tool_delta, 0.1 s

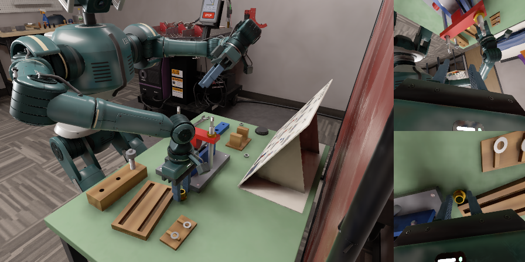R -38 500 533, 0 100 0, -54 0 -84, 35. L 28 238 730, -64 66 -39, 21 -34 -92, 46. Base. Camera 522, 1 49 87, 100 -1 0

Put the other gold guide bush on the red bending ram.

R500500500500500500500 L494497500491491490500 B500500500
